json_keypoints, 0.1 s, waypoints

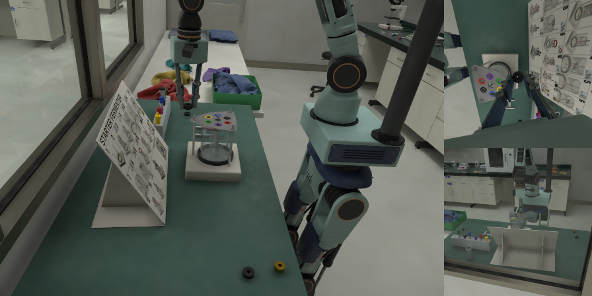R 492 14 267, 0 0 -100, 96 27 0, 26. Base. Camera 451 933 642, -7 -86 -50, -100 4 8
{"arm": {"points": [492.1, 13.5, 386.7, 469.6, 7.7, 266.7, 514.1, 20.2, 266.6]}, "base": [0.0, 0.0, 0.000]}

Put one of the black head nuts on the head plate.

{"arm": {"points": [478.1, -28.4, 375.7, 468.7, -32.1, 255.7, 486.9, -23.8, 255.6]}, "base": [-0.4, -0.1, 0.000]}
